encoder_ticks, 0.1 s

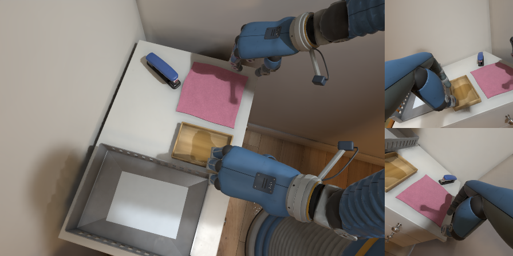R joints 120 -13 16 85 -60 4 29, 770 42 73, 11 -9 -99, 71 71 1, 22, tips 27 40 198, 28 105 200, 10 70 119, -18 65 106. L joints 135 -12 15 141 50 59 22, 541 266 125, 33 1 -94, -66 -72 -24, 17, tips 27 -44 198, 28 -103 200, 11 -70 120, -18 -64 107. Torso joints 305. Camera 469 417 817, 27 -15 -95, -49 -87 0
3417,1905,2234,3011,1370,2094,2382,22,27,40,198,28,105,200,10,70,119,-18,65,106,3585,1913,2218,3653,2616,2720,2296,17,27,-44,198,28,-103,200,11,-70,120,-18,-64,107,305

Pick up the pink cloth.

3410,1890,2215,3007,1382,2111,2384,16,27,43,198,28,103,200,11,70,120,-19,65,107,3492,1939,2221,3620,2590,2781,2313,15,27,-45,198,29,-100,199,11,-70,119,-19,-64,106,305
